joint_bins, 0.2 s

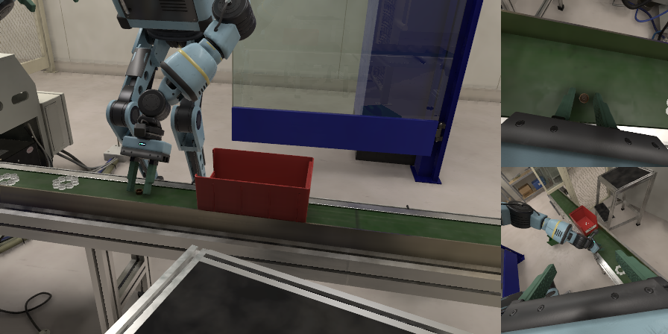R joints 63 40 -29 130 -106 72 -6, 450 -87 826, 23 77 -60, 92 -37 -12, 110. L joints 82 19 -98 57 -159 35 77, 593 154 416, 52 -5 -85, -9 -100 1, 34. Torso joints 283. Camera 1401 580 912, -88 -16 -44, -19 98 2

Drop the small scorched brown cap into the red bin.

128 128 128 128 128 128 128 255 128 128 128 128 129 129 127 4 128
